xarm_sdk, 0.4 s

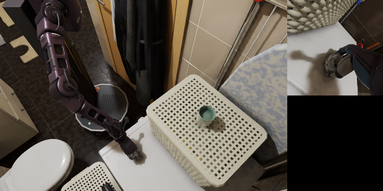R 420 -570 22, 5 -5 -100, 75 -66 7, 53, tips 13 10 105, 18 75 106, 3 76 105, -11 73 102, -23 72 91. Camera 536 -828 1011, -7 51 -86, 100 7 -4
arm.set_servo_cartesian([419.6, -569.6, 22.0, 176.0, 0.1, 48.4])
arm.set_gripper_position(561)
arm.move_thumb(12.7, 9.7, 104.7)
arm.move_index(17.7, 74.6, 106.0)
arm.move_middle(3.4, 76.4, 105.4)
arm.move_ring(-10.7, 73.0, 101.9)
arm.move_little(-23.0, 71.9, 91.3)

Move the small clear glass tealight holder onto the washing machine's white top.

arm.set_servo_cartesian([421.1, -570.7, 22.3, 175.9, 0.1, 48.4])
arm.set_gripper_position(405)
arm.move_thumb(13.2, 25.8, 102.7)
arm.move_index(17.4, 68.7, 106.1)
arm.move_middle(3.7, 68.9, 105.0)
arm.move_ring(-10.6, 70.1, 101.7)
